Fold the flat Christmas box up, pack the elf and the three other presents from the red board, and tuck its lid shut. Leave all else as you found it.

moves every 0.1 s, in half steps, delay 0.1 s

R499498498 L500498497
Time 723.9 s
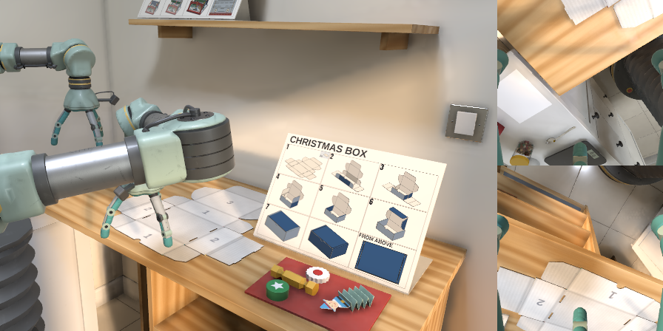C518 R448605454500600500426500567142t500418647i571541647m429541647e484541394 L384581545500600499574500433142t500582647i571459647m429459647e316526526

R499494498 L500494497
R499484498e500488503 L500482497e508488501
R500468497e500472503 L498466497e506472501
R500450497e498456501 L498448497e506454501
R499438496e498446501 L498438497e507444499
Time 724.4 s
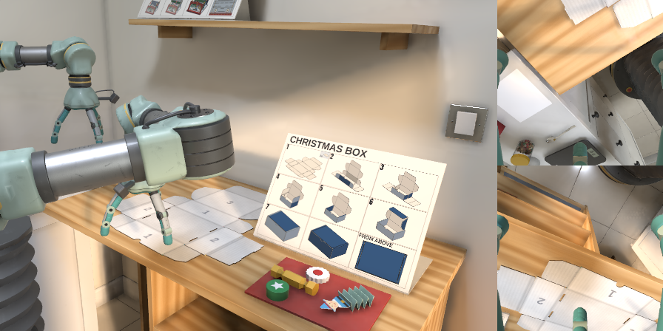C518 R448603454500600500426500567142t500418647i571541647m429541647e484539394 L384578545500600499574500433142t500582647i571459647m429459647e316524526

R498436497e498444501 L499436496e509444498
R499442498e500448503 L500444497e510450500
R499448498e500452503 L500448497e508454501
R500450497e500452503 L499450498e508452501
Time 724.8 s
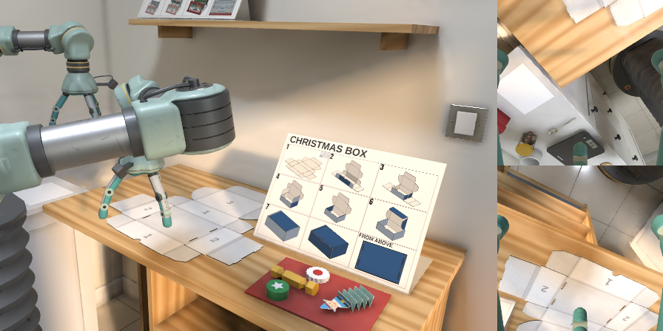C518 R448592454500600500426500567142t500418647i571541647m429541647e484528394 L384567545500600499574500433142t500582647i571459647m429459647e316512525

R500448497e500452503 L499448498e507450502
R499446496e500450503 L498446497e507448502
R498442497e500446503 L499442496e507446502
R499442498e500444503 L499440496e508444501
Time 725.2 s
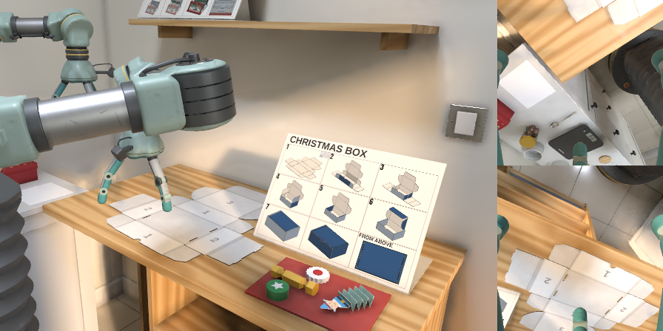C518 R448584454500600500426500567142t500418647i571541647m429541647e484521394 L384560545500600499574500433142t500582647i571459647m429459647e316506525

R499444498e500446503 L500442497e508446501
R500452497e500452503 L500450497e507450502
R500464497e500464503 L500464497e508464504
hold
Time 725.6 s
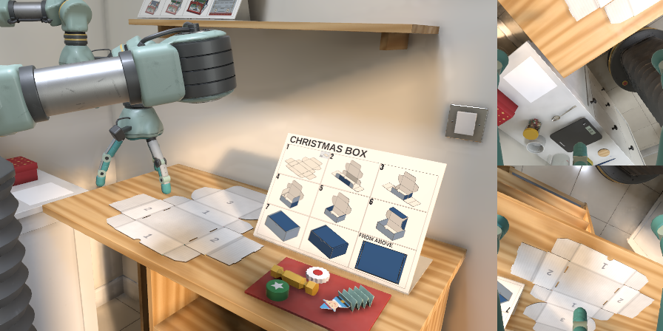C518 R448574454500600500426500567142t500418647i571541647m429541647e484509394 L384549545500600499574500433142t500582647i571459647m429459647e316494525

hold
hold
hold
hold
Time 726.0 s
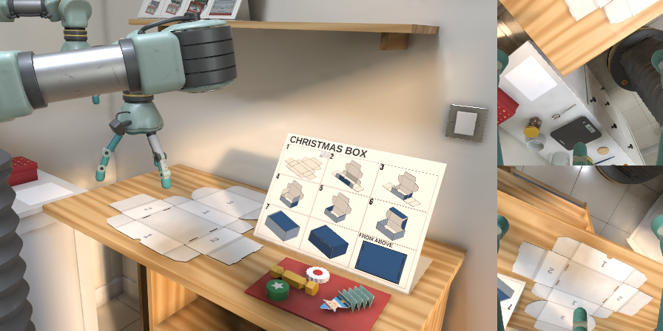C518 R448573454500600500426500567142t500418647i571541647m429541647e484509394 L384549545500600499574500433142t500582647i571459647m429459647e316494526

hold
R498496497 B501500500
B509502502
B520504504
B531506506
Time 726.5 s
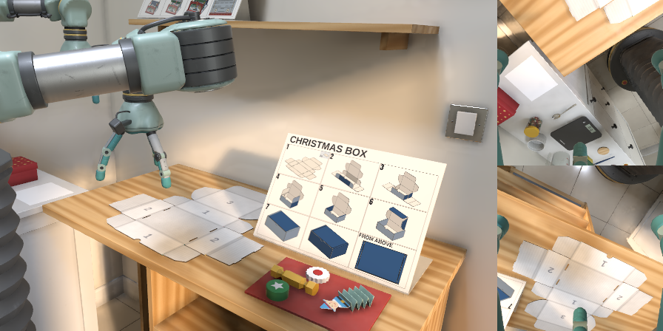C518 R448572454500600500426500567142t500418647i571541647m429541647e485509395 L384548545500600500574500433142t500582647i571459647m429459647e316494527

B537507507
L503502508 B539508508
B534507507
B525505505
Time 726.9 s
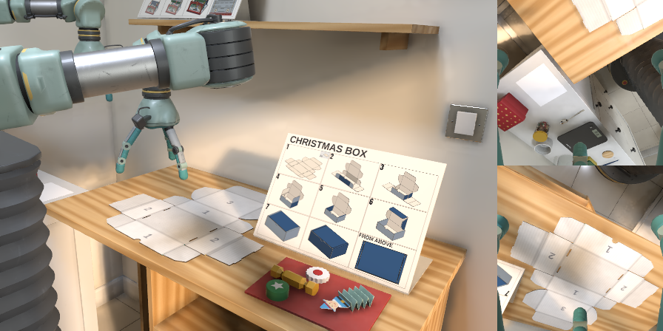C518 R455573470500600499424500565142t500418647i571541647m429541647e492509410 L389549559499600499575500434142t500582647i571459647m429459647e322494538

hold
hold
hold
hold
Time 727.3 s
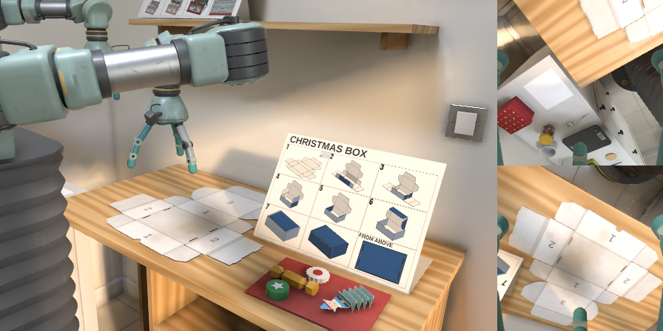C518 R457573476500600499424500565142t500418647i571541647m429541647e495508416 L390549565500600499576500435142t500582647i571459647m429459647e322493543

hold
hold
hold
hold
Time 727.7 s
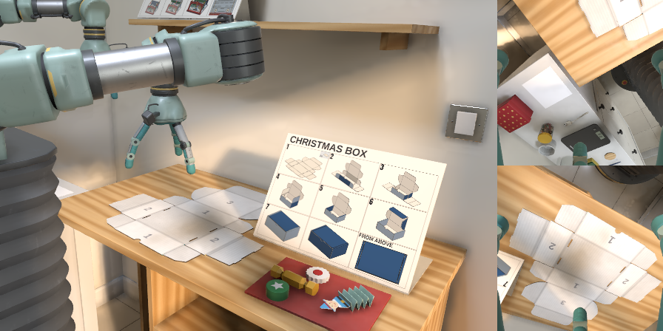C518 R457573476500600500424500565142t500418647i571541647m429541647e495509417 L391549565500600499576500435142t500582647i571459647m429459647e323494543

hold
hold
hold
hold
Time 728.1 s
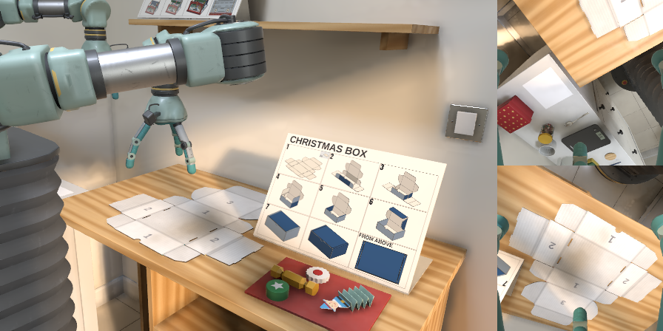C518 R457573475500600500424500565142t500418647i571541647m429541647e495509417 L390548564500600499576500435142t500582647i571459647m429459647e322494543

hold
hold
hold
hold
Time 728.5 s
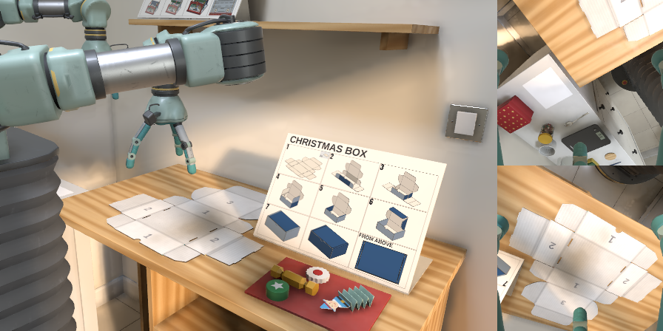C518 R457573476500600500424500565142t500418647i571541647m429541647e495509417 L390548565500600499576500435142t500582647i571459647m429459647e323494543

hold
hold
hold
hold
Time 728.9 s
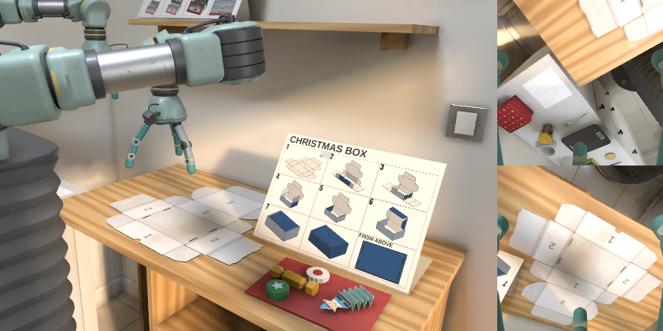C518 R457573476500600500424500565142t500418647i571541647m429541647e495509417 L390548564500600499576500435142t500582647i571459647m429459647e323494543

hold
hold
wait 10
R496498498501498502500
R490500497501494504500
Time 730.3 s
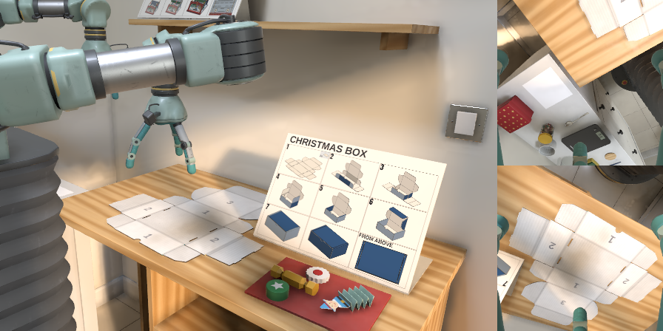C518 R457573476500600500424500565142t500418647i571541647m429541647e495509417 L390548564500600499576500435142t500582647i571459647m429459647e323494543

R482504499503490510500
R474506499502484516500e501514502
R466508501504480522500e503516498
R457510502505476526500e505520496
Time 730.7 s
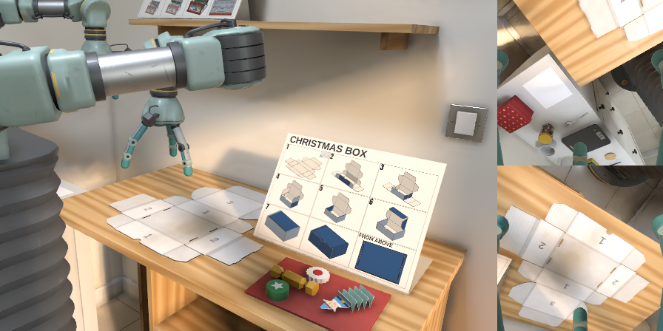C518 R453574476492600501419493558142t500418647i571541647m429541647e495511416 L390548564500600499576500435142t500582647i571459647m429459647e323494543

R448510504508472531500e505526496
R442508506512470536500e505532496
R434502509517468542500e505536494
R428498511522466546500e507542490
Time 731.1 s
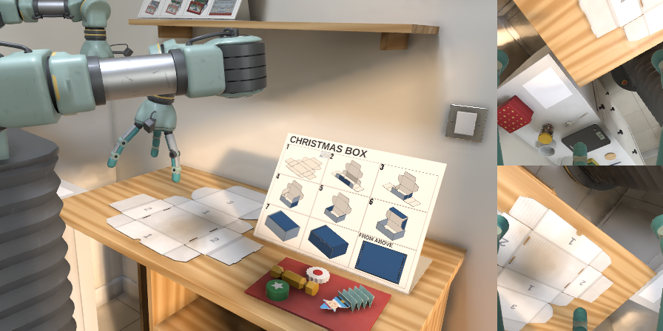C518 R444576477475597503414477545142t500418647i571541647m429541647e496514416 L390548564500600499576500435142t500582647i571459647m429459647e323494543

R424492515527466550500e506544491 Le508500501
R423482520532468553500e506546488 Le508502501
R424474525539474556500e505548486
R428464531546478558500e504554485
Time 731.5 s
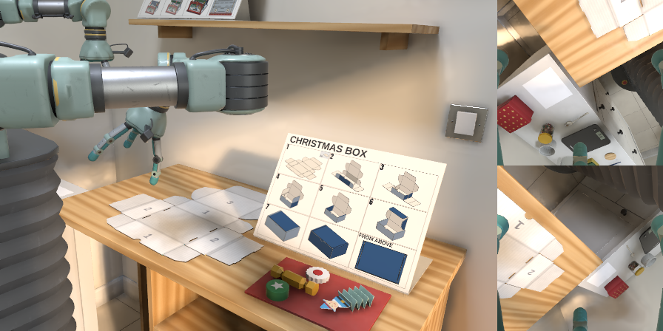C518 R430574481447584509419446521142t500418647i571541647m429541647e497520414 L390548564500600499576500435142t500582647i571459647m429459647e323493543

R438454537550486557500e504556479
R449444546556494558500e501558482
R465440554559504556500e502558476
R486436561561516552500e499562476
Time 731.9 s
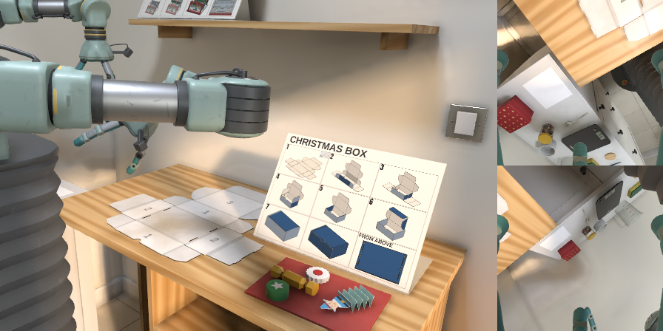C518 R419566488421556525441420495142t500418647i571541647m429541647e498529411 L390548564500600499576500435142t500582647i571459647m429459647e323494543

R509438568562526546500e498564471
R534444575559538538500e496566471
R560456577554550532500e494564469
R585472576545560524500e494562465
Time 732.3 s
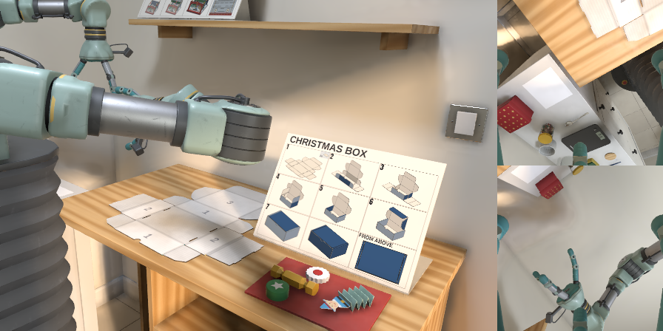C518 R421554502417521552460413472142t500418647i571541647m429541647e498539407 L390548564500600499576500435142t500582647i571459647m429459647e323494543

R607494572536568515500e492560466
R625514566526574505500e489558468
R639540558513576498500e487556470
R646562548501576492500e486552475
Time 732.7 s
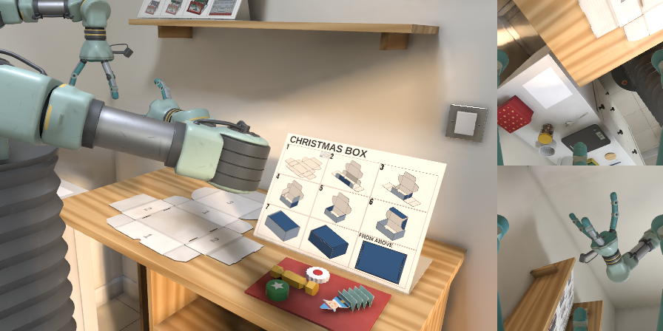C518 R440553515443501582455416470142t500418647i571541647m429541647e497548401 L390548564500600499576500435142t500582647i571459647m429459647e323494543

R646580538489572488500e487544482
R642598526475568484500e488536491
R635606516465562484500e488530501
R619608508456554485500e488526511
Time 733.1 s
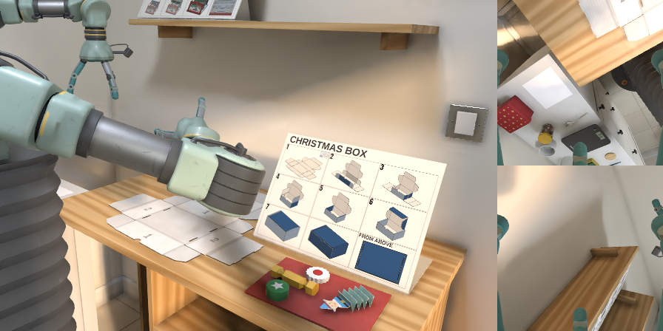C518 R466568522482511598442419498142t500418647i571541647m429541647e495555397 L390548564500600499576500435142t500582647i571459647m429459647e323494543

R605606504452546489500e488520524
R587602500448538491500e488514534
R571596494448532494500e490508540
R554586492446524498500e490502547
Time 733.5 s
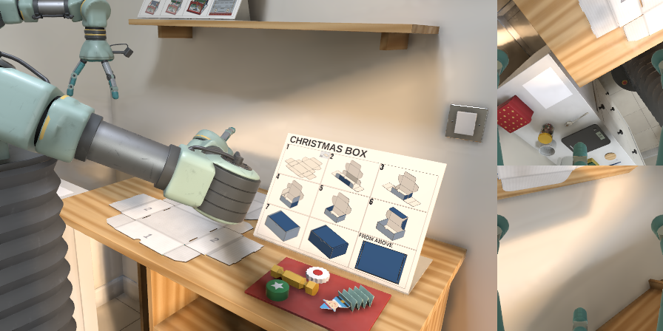C518 R485587523509538592441428535142t500418647i571541647m429541647e493559399 L390548564500600499576500435142t500582647i571459647m429459647e323494543

R539578488447518500500e491498552
R525566486448512501500e490496553 L498496497
R511558484451506504500e490494553
R500550483453502508500e488494551
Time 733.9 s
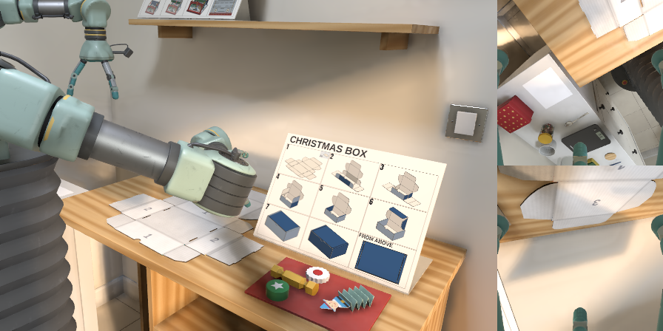C518 R492603521518566573446445564142t500418647i571541647m429541647e491560407 L390548564500600499576500435142t500582647i571459647m429459647e323494543

R493542480456498508500e489492548
R484534479459494508500e489492546
R482528479462492509500e490490543
R480522480467490510500e489494538
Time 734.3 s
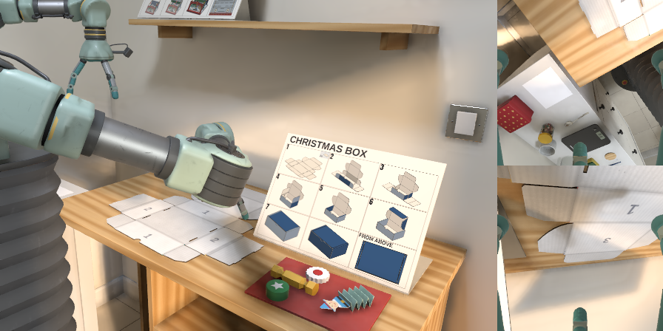C518 R491610517513582556447458573142t500418647i571541647m429541647e490559413 L390548564500600499576500435142t500582647i571459647m429459647e322494543

R477516482472488509500e489494536
R477510482474488509500e488496531
R478506484479490508500e490496530
R482504486482490506500e492494526
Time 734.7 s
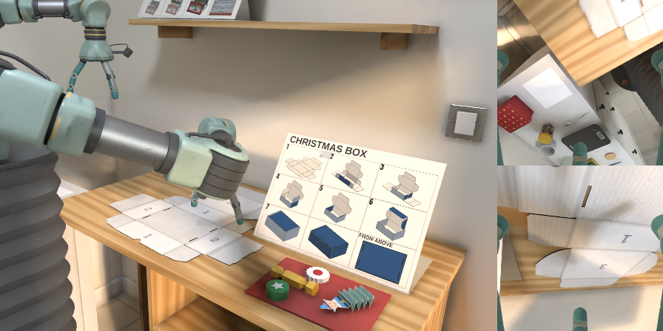C518 R487613514505591542444468576142t500418647i571541647m429541647e488557418 L390548564500600499576500435142t500582647i571459647m429459647e322494543

R483502488486492505500e493496520
R486500491489494506500e492500519
R490498493492496503500e494500515
hold
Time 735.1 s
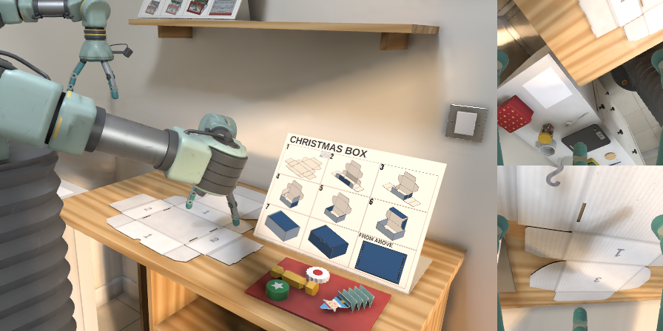C518 R484614513500594535441472576142t500418647i571541647m429541647e488557421 L390548564500600499576500435142t500582647i571459647m429459647e322494543

hold
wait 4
R499496496
hold
hold
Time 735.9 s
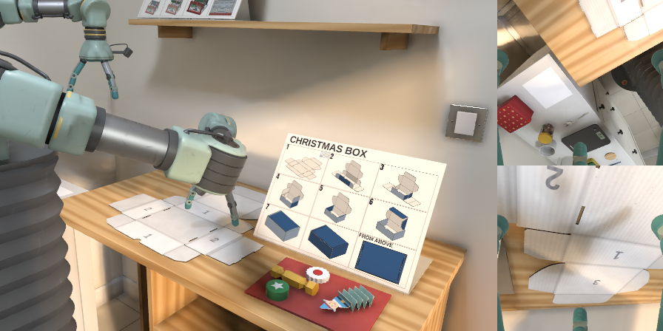C518 R484614512500594534441473576142t500418647i571541647m429541647e487556421 L390548564500600499576500435142t500582647i571459647m429459647e322494543

R499496496
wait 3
L500498497
L504502495499500498500
L508506491496500495500
L514512485495498494500e508508504
L520516480493498490500e508510504
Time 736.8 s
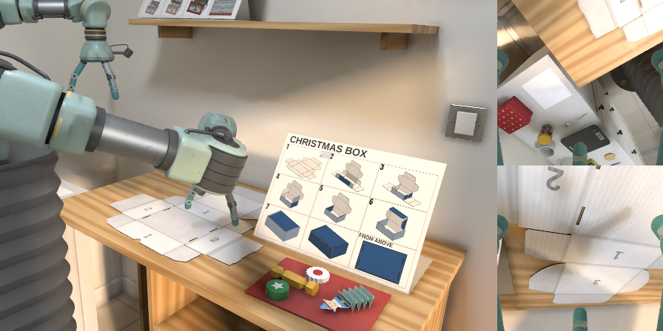C518 R484614512500594534441473576142t500418647i571541647m429541647e488556421 L391549564501600499576499435142t500582647i571459647m429459647e323494543

L524520475490498487500e511508504
L530526470486498485500e509516506
L536528465485494484500e509520506
L543530460481492482500e510524507
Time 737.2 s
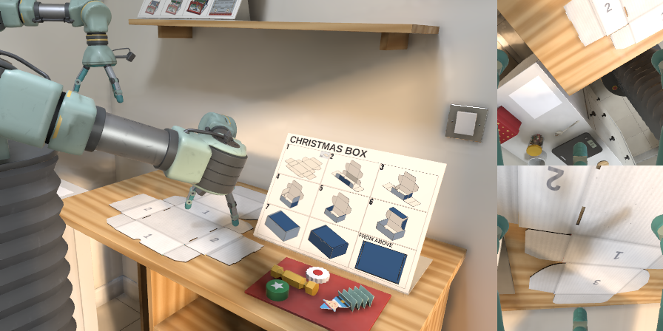C518 R484614512500594534441473576142t500418647i571541647m429541647e488556421 L395552560507600493576490436142t500582647i571459647m429459647e323496544

L548532454479490478500e509530508
L550532447474488475500e509528508
L556530441470484473500e506532508
L559528438467478472500e506534508
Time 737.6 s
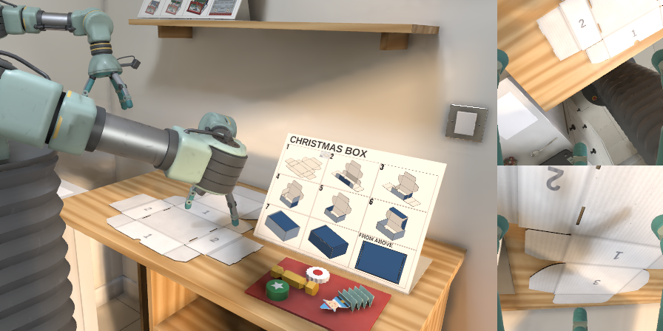C518 R484614512500594534441473576142t500418647i571541647m429541647e488556421 L403558553519597482577474442142t500582647i571459647m429459647e323500545

L564524435461474472500e507540510
L566520435457470472500e506538508
L568514434451464472500e506540508
L569508438448458474500e503546508
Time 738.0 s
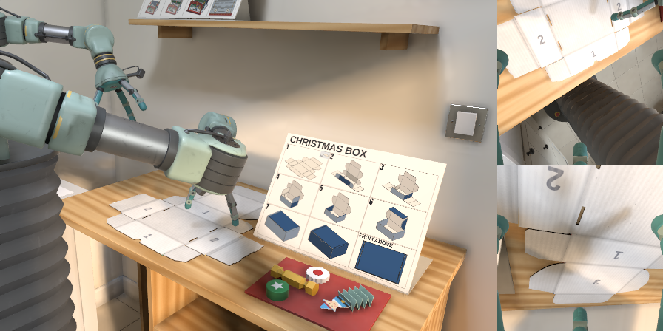C518 R484614512500594534441473576142t500418647i571541647m429541647e488556421 L416563541540584464578448465142t500582647i571459647m429459647e324507547

L568502444444452475500e500550507
L567498452439448478500e502548506
L565496464434444479500e501546504
L562498476431438484500e501552504
